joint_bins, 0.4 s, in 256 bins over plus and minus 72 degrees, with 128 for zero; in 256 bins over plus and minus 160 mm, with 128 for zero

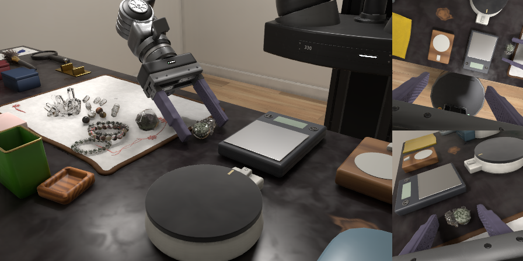R joints 51 61 48 97 -13 38 -93, 555 -96 18, 14 78 -62, 99 -17 0, 77. L joints -47 14 -27 101 -13 74 25, 450 106 266, 0 0 -100, 0 -100 0, 110. Torso joints 505. Camera 984 264 292, -67 -59 -45, -65 76 -3

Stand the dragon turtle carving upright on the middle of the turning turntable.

128 128 128 128 128 128 128 87 128 128 128 128 128 128 128 255 128
